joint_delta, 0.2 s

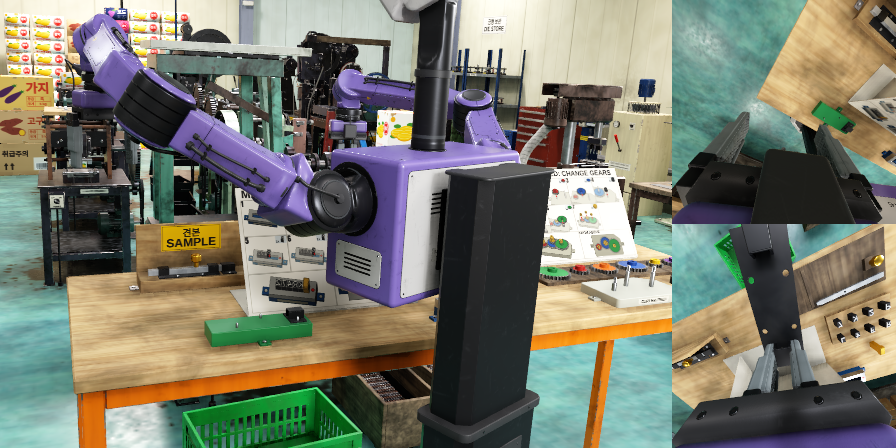R joints 125 43 61 73 -23 -118 -82, 572 -303 289, -3 3 -100, -55 -83 0, 21. L joints 162 59 36 89 -13 -130 64, 461 418 368, 0 0 -100, 0 -100 0, 94. Torso joints 771. Base. Camera -737 962 559, 71 -67 -23, -68 -73 5

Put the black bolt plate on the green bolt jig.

R503470584528546410306479 L501502500501499500500500 B500500500
